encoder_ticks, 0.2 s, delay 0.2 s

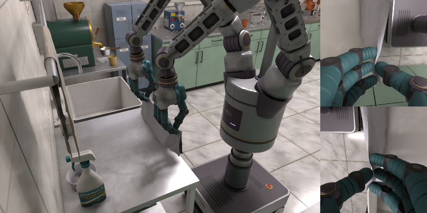R joints -14 34 -27 106 -8 47 -3, 600 -306 1029, -13 0 -99, 99 1 -13, 0, tips 0 -16 232, 37 5 233, 0 12 236, -37 1 233. L joints -11 38 4 106 -26 51 34, 600 66 1041, -12 0 -99, -99 0 12, 0, tips 0 17 231, 37 -5 233, 0 -11 235, -37 -3 232. Torso joints 176. Camera 1034 856 1695, -36 -78 -52, -91 42 0
1894,2432,1735,3258,1952,2581,2009,0,0,-16,232,37,5,233,0,12,236,-37,1,233,1924,2480,2089,3251,1755,2632,2436,0,0,17,231,37,-5,233,0,-11,235,-37,-3,232,176

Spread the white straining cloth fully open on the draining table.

1874,2392,1716,3344,1926,2578,2026,0,0,-9,229,37,5,233,0,3,232,-37,1,233,1927,2444,2104,3336,1765,2624,2459,0,0,11,228,37,-5,233,0,-4,232,-37,-3,233,176
